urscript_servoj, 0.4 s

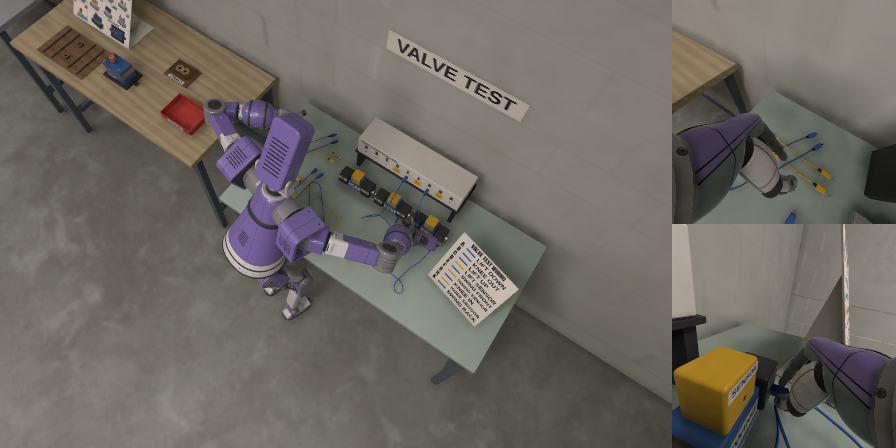R joints 96 55 -121 85 -161 64 -27, 563 -444 64, 48 -9 -87, 27 -93 24, 4, tips 13 35 124, 17 62 126, 7 45 63, -10 43 56. L joints 40 83 -35 130 54 -69 130, 420 298 182, 30 -54 -79, -38 -82 42, 13, tips 15 -27 124, 15 -67 125, 6 -43 74, -10 -40 66. Torso joints 495. Base. Camera -364 -818 2198, 27 31 -91, 78 -62 2
servoj([1.6690, 0.9574, -2.1064, 1.4890, -2.8187, 1.1213, -0.4664]) # right
rq_move(244) # right
set_thumb([0.013, 0.035, 0.124]) # right
set_index([0.017, 0.062, 0.126]) # right
set_middle([0.007, 0.045, 0.063]) # right
set_ring([-0.010, 0.043, 0.056]) # right
servoj([0.7013, 1.4409, -0.6137, 2.2680, 0.9370, -1.1969, 2.2732]) # left
rq_move(219) # left
set_thumb([0.015, -0.027, 0.124]) # left
set_index([0.015, -0.067, 0.125]) # left
set_middle([0.006, -0.043, 0.074]) # left
set_ring([-0.010, -0.040, 0.066]) # left
set_torso([0.495])
set_base([0.000, 0.000, 0.0000])

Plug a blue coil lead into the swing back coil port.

servoj([1.8669, 1.1676, -2.1171, 1.7260, -2.6360, 1.0167, -0.8516]) # right
rq_move(219) # right
set_thumb([0.014, 0.027, 0.124]) # right
set_index([0.015, 0.067, 0.125]) # right
set_middle([0.007, 0.044, 0.069]) # right
set_ring([-0.010, 0.040, 0.062]) # right
set_middle([0.006, -0.044, 0.074]) # left
